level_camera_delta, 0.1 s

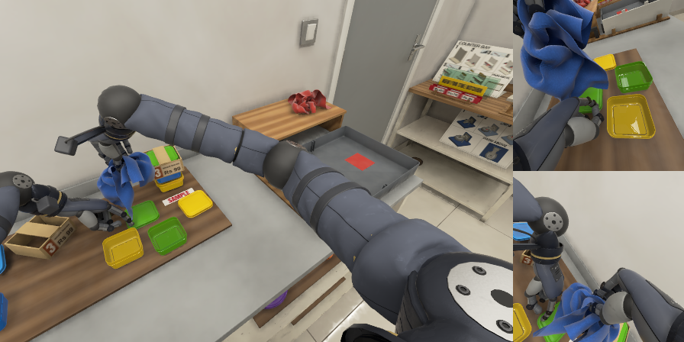R -340 362 458, -6 99 14, -85 -13 52, 0, tips 17 38 125, 23 55 127, 1 51 126, -12 47 122, -27 49 109. L -390 529 368, 14 95 -26, -53 -15 -84, 0, tips 33 -78 95, 26 -109 121, 5 -40 64, -10 -37 59, -22 -38 55. Base. Head -34 40. Camera 563, 0 64 77, 100 0 0

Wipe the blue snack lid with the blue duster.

R486450502495504501501t503540477i495470485m504487493r500500500l500500500 L498476498498499502500t500500500i498504502m500500501r500500500l500500500 B500500500
